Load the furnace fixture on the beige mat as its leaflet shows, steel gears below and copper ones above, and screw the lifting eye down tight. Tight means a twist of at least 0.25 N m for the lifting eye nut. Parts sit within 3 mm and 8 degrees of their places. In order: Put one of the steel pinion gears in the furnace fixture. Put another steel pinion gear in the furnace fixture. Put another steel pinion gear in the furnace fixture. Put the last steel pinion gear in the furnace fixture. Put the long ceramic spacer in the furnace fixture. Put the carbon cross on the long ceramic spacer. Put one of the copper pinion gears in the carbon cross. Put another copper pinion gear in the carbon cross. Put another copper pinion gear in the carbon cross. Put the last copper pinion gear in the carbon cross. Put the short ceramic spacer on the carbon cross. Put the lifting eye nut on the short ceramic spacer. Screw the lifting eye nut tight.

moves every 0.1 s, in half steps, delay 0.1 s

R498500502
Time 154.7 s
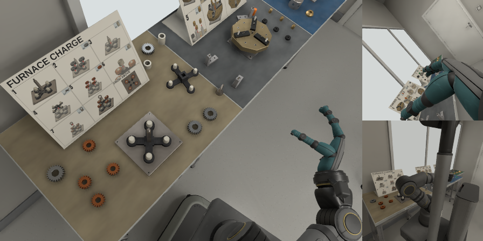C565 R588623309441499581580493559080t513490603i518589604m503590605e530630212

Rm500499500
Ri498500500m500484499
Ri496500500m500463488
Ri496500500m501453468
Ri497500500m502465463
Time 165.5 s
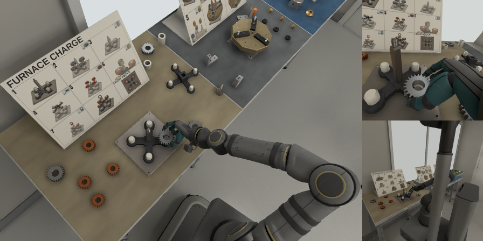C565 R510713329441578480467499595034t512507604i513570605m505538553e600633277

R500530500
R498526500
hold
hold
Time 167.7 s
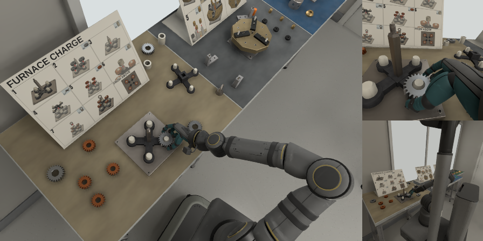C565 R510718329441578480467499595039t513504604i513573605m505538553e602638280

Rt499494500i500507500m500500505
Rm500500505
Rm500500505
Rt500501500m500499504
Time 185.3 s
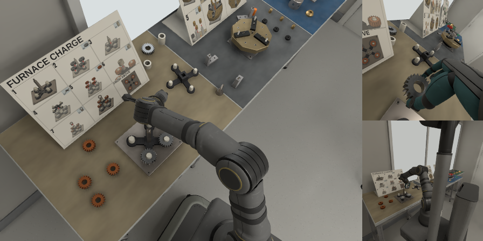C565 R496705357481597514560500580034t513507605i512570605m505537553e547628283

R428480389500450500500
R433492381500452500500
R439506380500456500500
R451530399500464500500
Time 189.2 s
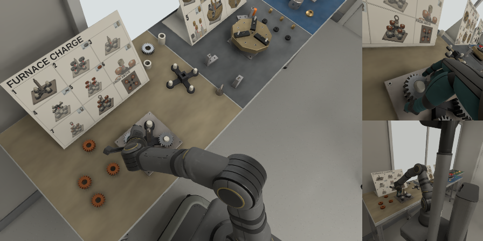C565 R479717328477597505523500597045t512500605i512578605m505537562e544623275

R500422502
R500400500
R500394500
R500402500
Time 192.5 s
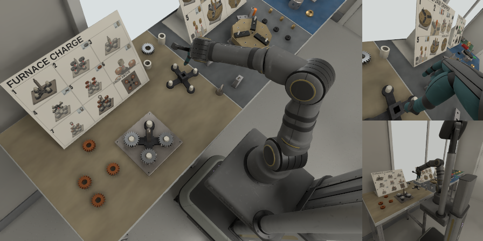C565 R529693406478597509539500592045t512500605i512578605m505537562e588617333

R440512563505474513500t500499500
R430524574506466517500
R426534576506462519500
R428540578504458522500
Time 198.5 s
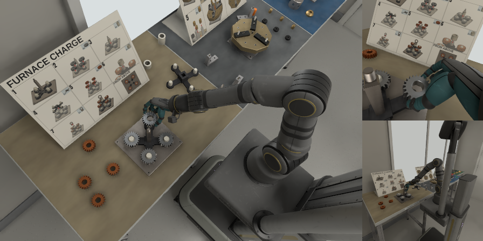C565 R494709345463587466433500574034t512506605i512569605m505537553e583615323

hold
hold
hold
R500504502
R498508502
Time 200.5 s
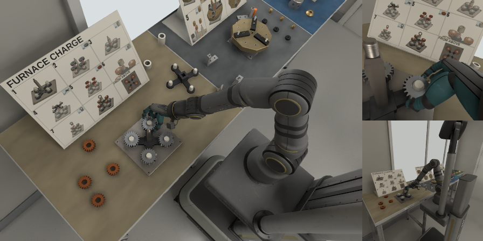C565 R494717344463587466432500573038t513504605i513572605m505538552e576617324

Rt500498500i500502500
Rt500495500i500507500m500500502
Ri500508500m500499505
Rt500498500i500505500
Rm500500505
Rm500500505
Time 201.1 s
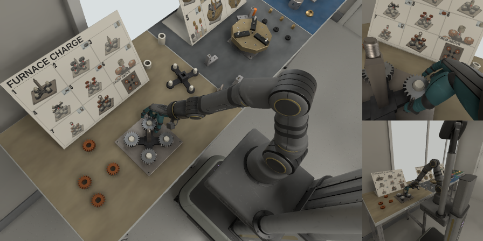C565 R494717344463587466432500573046t513500605i513579605m505537557e576617324

hold
R500498502m500499503
R500492502
R501484506m500500501
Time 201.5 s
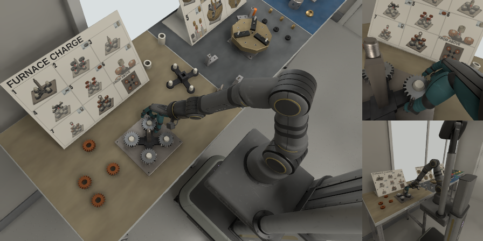C565 R494717344463587466432500573045t513500605i513579605m505537561e576617324

R505466524
R511452547500502500500
R519448582498510502500e552496533
R526456612498518504500e551502547
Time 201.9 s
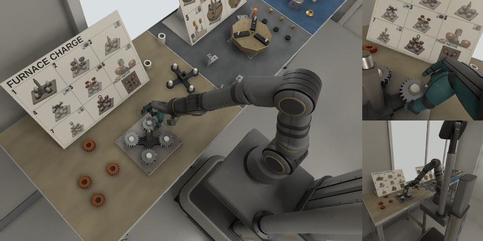C565 R494713347463586466432500573045t513500605i513579605m505537562e580616324

R528466632496526504500e546510555
R531476641497530506500
R534482645495534507500
R534486645495536509500
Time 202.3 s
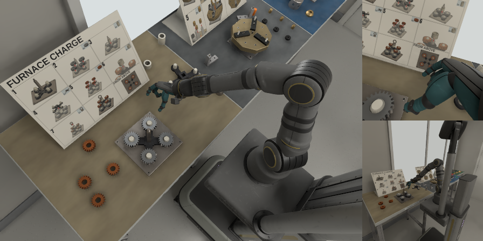C565 R498707368457585470443500582045t513500605i513579605m505537562e588618334

R534490645497536508500
R534494643497538508500
R534496643497538508500
R534498643497540508500
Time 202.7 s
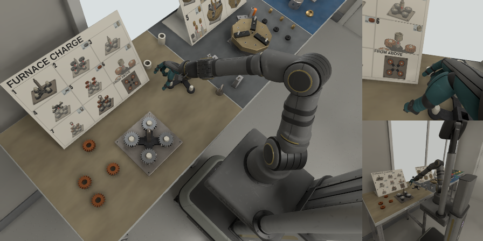C565 R502706388449582476457500591045t513500605i513579605m505537562e590621341

R534498645499540508500
R532498643499540508500
R530500644499538508500
R528502646499536508500e505554560
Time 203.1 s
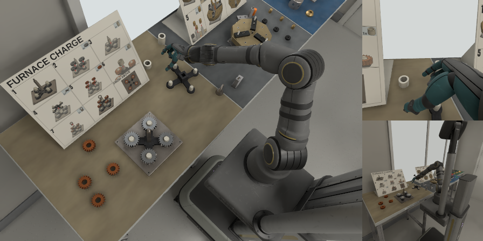C565 R507706410441580486477500597045t513500605i513579605m505537562e590626348

R526504646501534508500e505564562
R524506642501532508500e501572562
R514514627501526506500e496578559
R506518606501520506500
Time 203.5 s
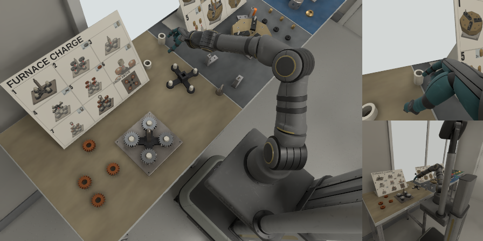C565 R510706433436577497496500600045t513500605i513579605m505537562e592636358

R502516570
R498510538
hold
hold
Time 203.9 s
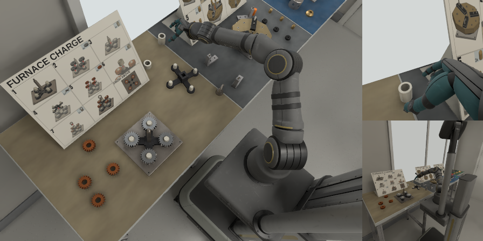C565 R511709446435576502504501600045t513500605i513579605m505537562e591646365

hold
hold
R484516502t500502500i500498500
R468534501500502500500t500507500i500492500
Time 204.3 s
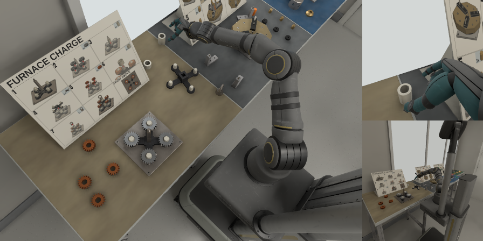C565 R510709447434575503505500600045t513500605i513579605m505537562e591646365

R454550503t500511500i500489500
R452552501t500510500i500489500
R464538502t500501500i500499500
Rt500507499i501492499m500500499
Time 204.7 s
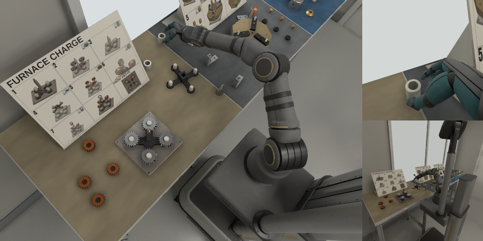C565 R504716447434575503505500600029t513510605i513567606m505537562e584650366

Rt500501500i500498500m500500501
R498502500t500503500m500500501
Rt500506499i500494499m500500499
Rt500501500i500501500m500500499
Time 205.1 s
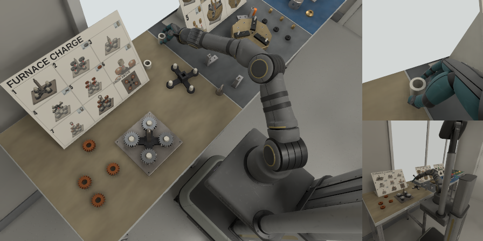C565 R502718447434575503505500600025t513513605i513565605m505537563e582652366

R500500500t500501500i500498500
Rt500504500i500497500m500500501
hold
Ri500495500
Rt500504500i500496500
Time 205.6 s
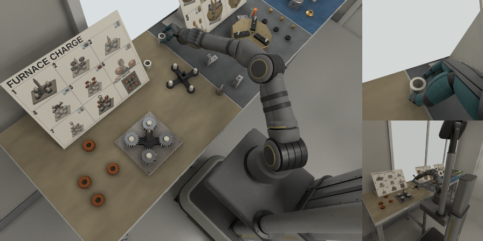C565 R502718447434575503505500600017t513518604i513560605m505536562e581652366

Rt500502500i500498500
Rt500507499i501493499m500500498
Rt501512497i502488497m500500497
R500496498t501513497
R500474482500498500500t501514497i501486496m500500497
R498450460500492500500
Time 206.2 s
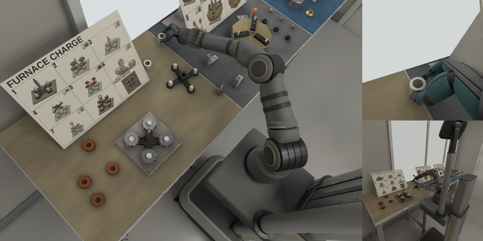C565 R502718447434575503506500600015t513520604i514558605m505537560e581652366

R496432428502484500500m500500497
R493428402500476500500
R491432382500468498500
R490438372500464498500m500500497
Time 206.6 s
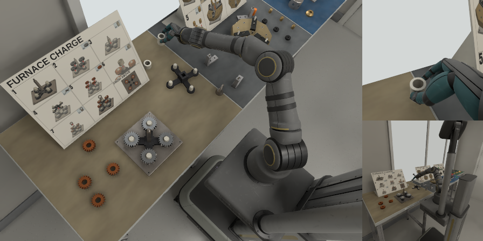C565 R502710439434575500499500600015t513520604i512558605m505537557e585643362

R489442366500458500500
R487446365500456500500
R487450365500454500500
R487450365500452500500m500501499
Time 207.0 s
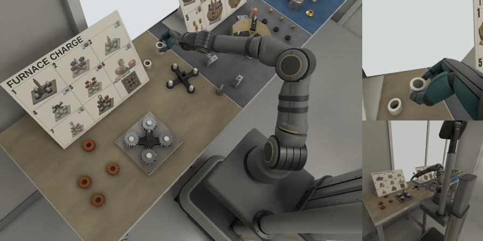C565 R501701419436576487480500598015t513520604i512558605m505537554e595634358

R487450363500450500500
R487450363500450500500e575528508
R487450363500450502500e563530509
R487452363498450502500e551534510
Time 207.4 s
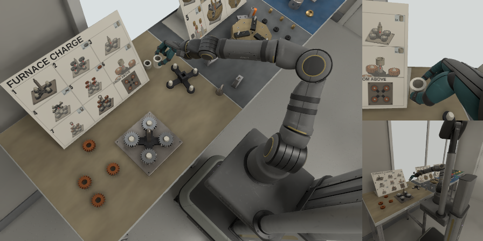C565 R499694397442576472456500590015t513520604i512558605m505538553e608635358

R487454363498450502500
R487456363498450500500
R487458363500452500500
R487462363500452500500
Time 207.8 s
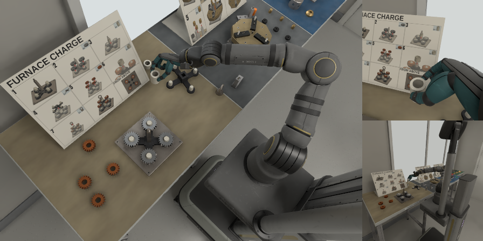C565 R498687375451576457434500575015t513520604i512558605m505538553e615639359

R487464361500454500500
R487468359498456500500e485514514
R487474359498460500500e477504511
R487484363498462500500e471498507
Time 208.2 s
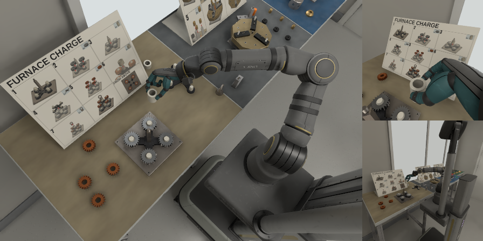C565 R496681353463576447418500557015t513520604i512558605m505538553e615643361

R489502380498468500500
R492518404500476502500
R495520438
hold
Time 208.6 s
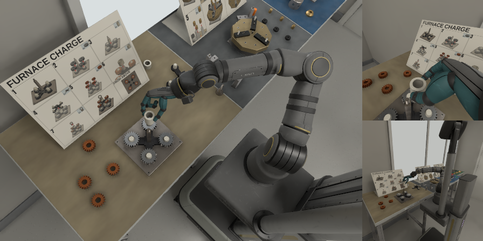C565 R495681333473576441409500542015t513520604i512558605m505538553e610642362

Rt500514497
hold
hold
R500504500498500498500
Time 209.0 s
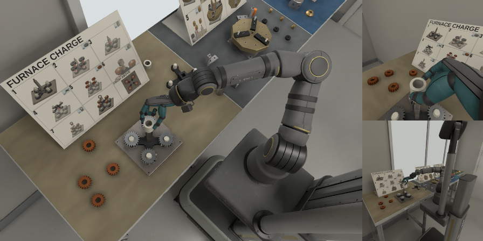C565 R495682329474576440408499539015t512520604i512558605m505538553e609642362

R500510500496500498500
R500518500
R500528500
R500542500
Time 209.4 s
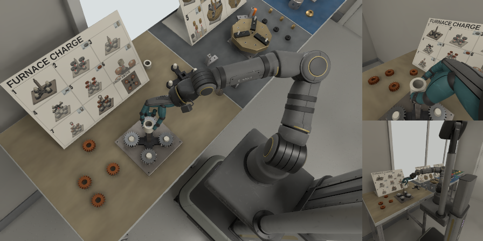C565 R495684329474575439408500539015t512520604i512558605m505538553e608643363

R500558500
R500580502
R500594502e474498503
R500598502e468494501
